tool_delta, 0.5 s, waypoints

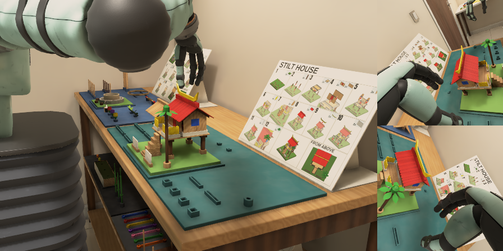R 0 125 769, -3 100 -1, 52 3 86, 42, tips 12 12 105, 20 67 106, 6 67 105. L -131 90 1175, -5 95 -30, -88 10 47, 59, tips 13 -4 105, 18 -75 106, 4 -75 106. Base. Camera 388, 0 28 96, 100 0 0

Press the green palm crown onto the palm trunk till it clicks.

R446473471507498511528t500486500i500514500m500514500 L500504494501501499511t500506500i500495500m500494500 B500501500
